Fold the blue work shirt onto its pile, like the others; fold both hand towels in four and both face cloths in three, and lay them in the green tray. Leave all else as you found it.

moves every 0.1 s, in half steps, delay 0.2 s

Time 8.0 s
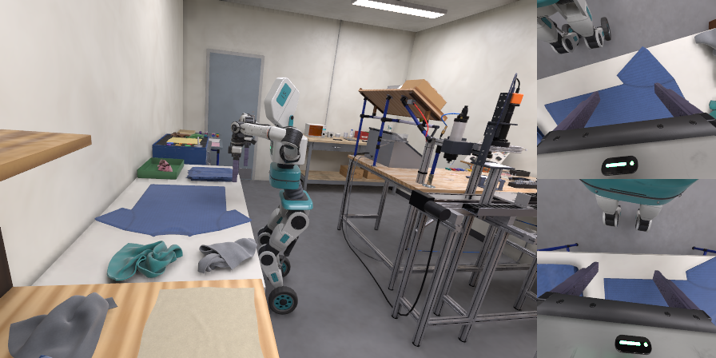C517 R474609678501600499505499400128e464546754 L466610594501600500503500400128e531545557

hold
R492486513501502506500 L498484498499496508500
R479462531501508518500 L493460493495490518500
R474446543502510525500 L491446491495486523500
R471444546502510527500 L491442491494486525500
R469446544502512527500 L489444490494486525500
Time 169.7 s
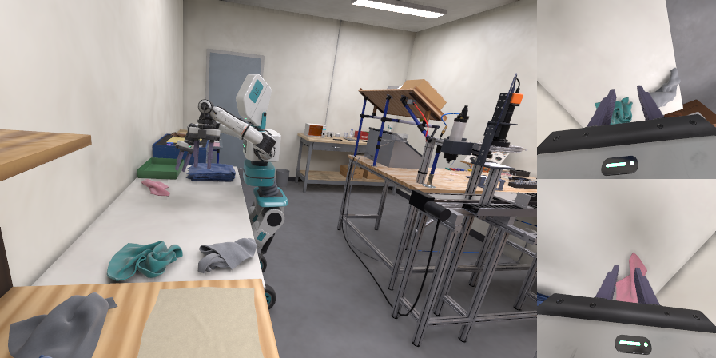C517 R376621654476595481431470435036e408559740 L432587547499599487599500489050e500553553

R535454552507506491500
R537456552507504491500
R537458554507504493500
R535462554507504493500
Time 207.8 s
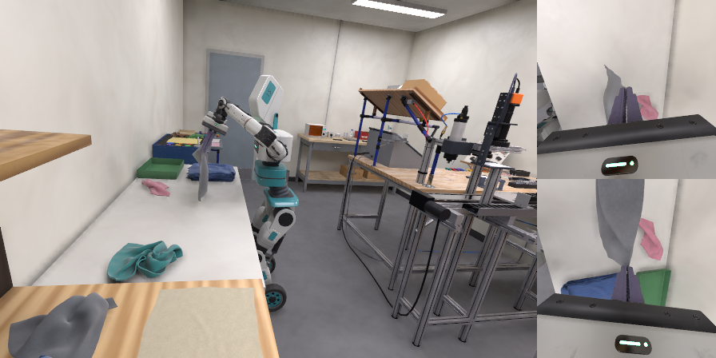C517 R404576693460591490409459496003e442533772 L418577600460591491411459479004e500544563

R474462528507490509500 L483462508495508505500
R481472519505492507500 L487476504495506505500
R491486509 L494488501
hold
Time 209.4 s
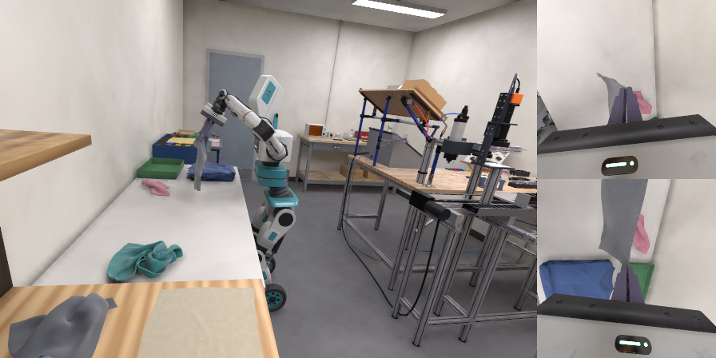C517 R397566701453588491413452485003e444532776 L414566602454588491413453487004e498540566

hold
hold
hold
hold
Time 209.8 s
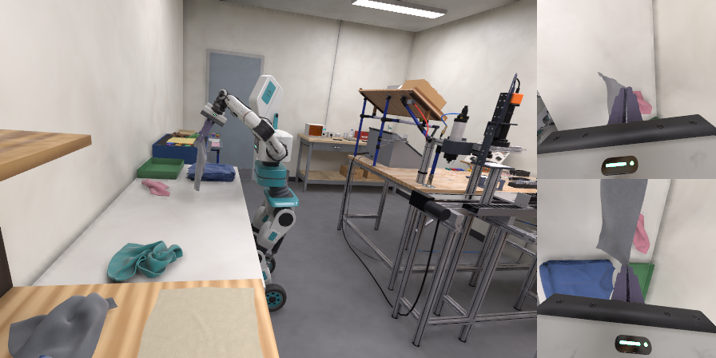C517 R397566701453588491413452485003e444532776 L414566602454588491413453487004e498540566

hold
hold
hold
hold
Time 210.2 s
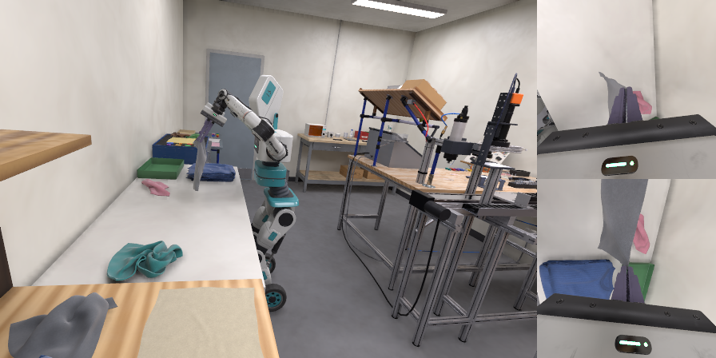C517 R397566701453588491413452485003e444532776 L414566602454588491413453487004e498540566

hold
hold
hold
hold
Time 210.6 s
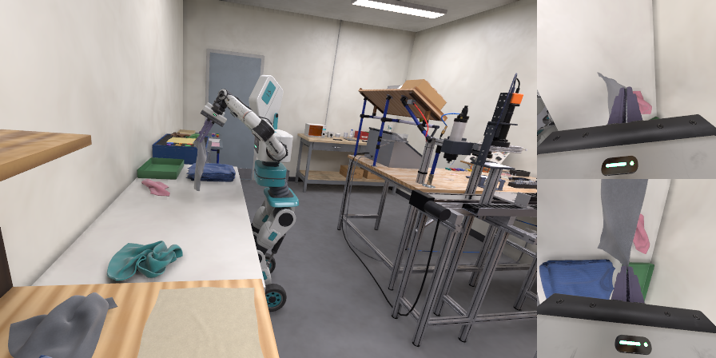C517 R397566701453588491413452485003e444532776 L414566602454588491413453487004e498540566

hold
hold
hold
hold
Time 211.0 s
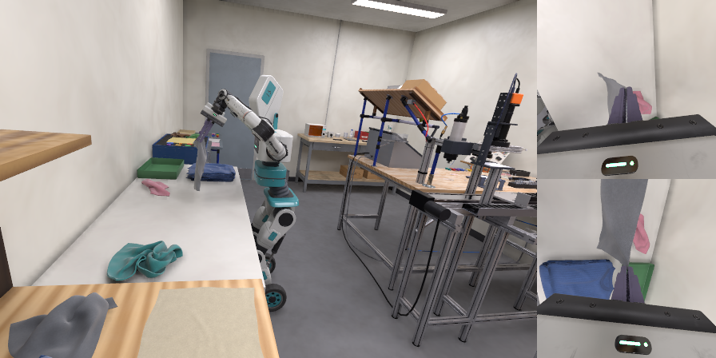C517 R397566701453588491413452485003e444532776 L414566602454588491413453487004e498540566

hold
hold
hold
hold
hold
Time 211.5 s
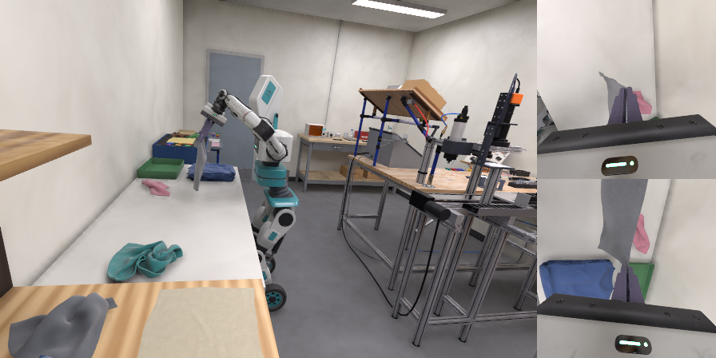C517 R397566701453588491413452485003e444532776 L414566602454588491413453487004e498540566

hold
hold
hold
R484502498 L484502496
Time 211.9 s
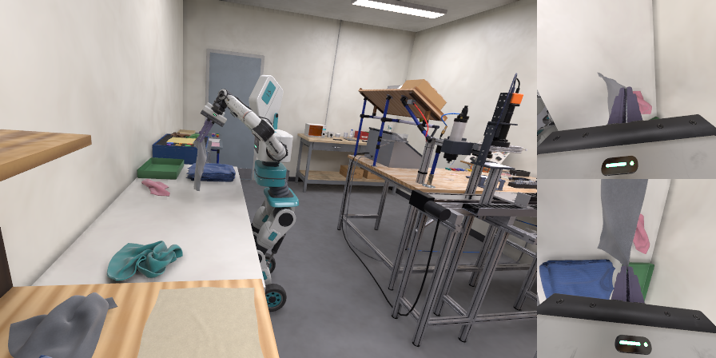C517 R397566701453588491413452485003e444532776 L414566602454588491413453487004e498540566

R466506495 L465504493
R448510494502500502500 L447508490500500502500
R438512493501500504500 L437512489499500504500
R438516493499500504500 L437516489499500504500e474500512
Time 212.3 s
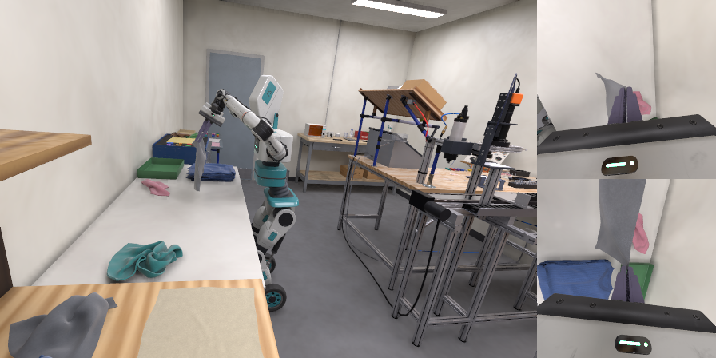C517 R392566700453588491413452485003e442534773 L409567601454588491413453487004e494540567

R438522493499500506500 L437520489499500506500e476500513
R440526493 L441526487499500506500
R444532494499500504500 L445532488499500506500
R450540495497500506500 L449540489
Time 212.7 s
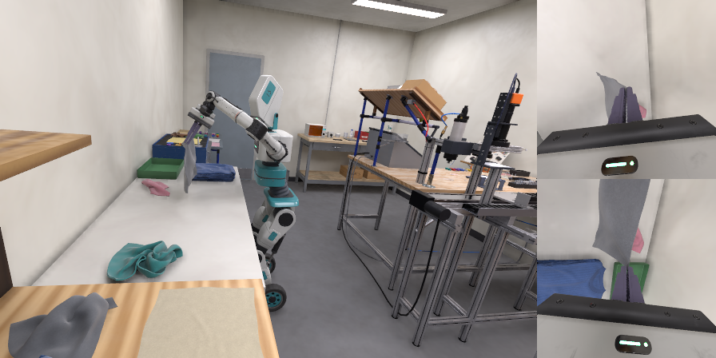C517 R378571699451587492415450485003e439537769 L395571598452587491414451487004e488541570

R458546496 L457546492499500506500
R472554498499500504500 L472554496
R488562498e493520509 L488562498
R498566500500500500500 L498566500500500498500
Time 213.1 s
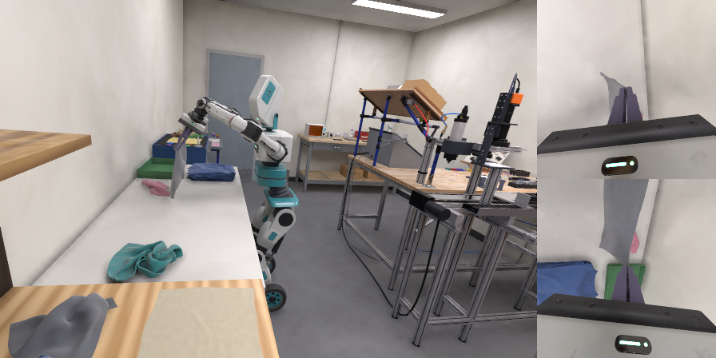C517 R368580698449585491416448485003e435543769 L385581596450586490415449487004e484545570

R506564503501500496500 L506564503501502496500e503516490
R521558505501500492500 L522556503501502492500
R540546506501500490500 L540544506503500490500
R555532508502500488500 L555534508503500490500
